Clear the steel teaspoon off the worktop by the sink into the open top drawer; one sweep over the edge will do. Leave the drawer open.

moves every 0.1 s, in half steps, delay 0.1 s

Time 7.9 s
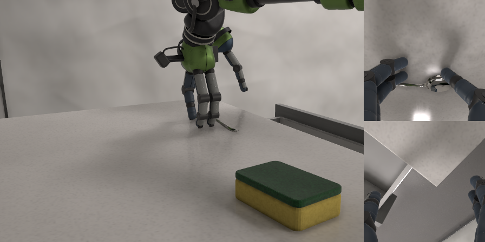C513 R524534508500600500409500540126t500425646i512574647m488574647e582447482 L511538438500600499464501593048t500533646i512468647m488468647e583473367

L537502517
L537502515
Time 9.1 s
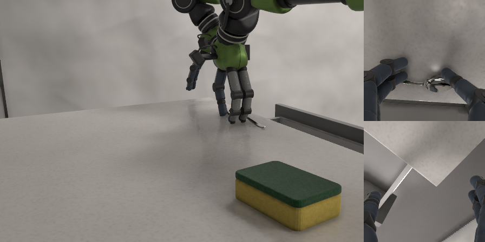C513 R524534508500600500409500540126t500425646i512574647m488574647e582447482 L528538446500600499466501594048t500533646i512468647m488468647e590474364

L538500510
L537500512
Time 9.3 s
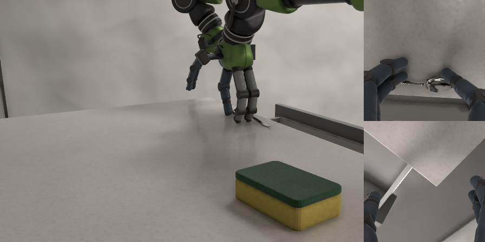C513 R524534508500600500409500540126t500425646i512574647m488574647e582447482 L530538447500600499467501594048t500533646i512468647m488468647e591474364

L535500513500502500500
L535500513
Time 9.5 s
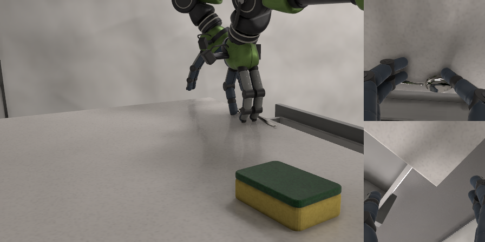C513 R524534508500600500409500540126t500425646i512574647m488574647e582447482 L533538448500600499467501594048t500533646i512468647m488468647e591474363

L537498512
L537498512
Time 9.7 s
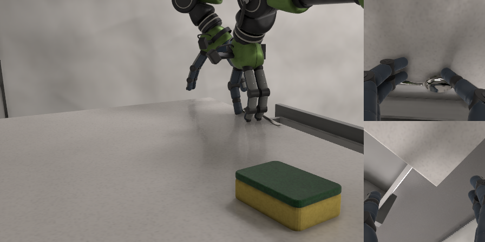C513 R524534508500600500409500540126t500425646i512574647m488574647e582447482 L536538449500600499467501594048t500533646i512468647m488468647e592474363

L538498513500502500500
L537498512
